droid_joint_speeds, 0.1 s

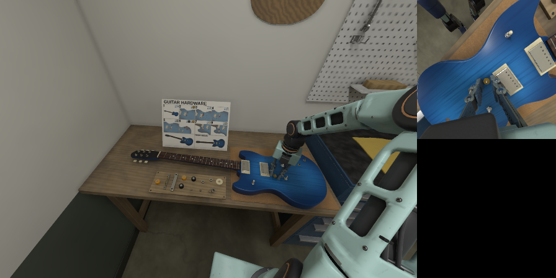R joints 34 38 35 108 -30 44 -144, 499 -56 72, -1 0 -100, 32 95 0, 23. Torso joints 425. Base. Head 15 42. Camera 1 156 688, 72 19 -67, 26 -97 0

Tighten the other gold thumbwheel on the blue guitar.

[-0.01, 0.00, 0.00, 0.00, -0.01, -0.01, -0.01, 0.84, 0.000, 0.000, 0.000, 0.00, 0.00, 0.00]
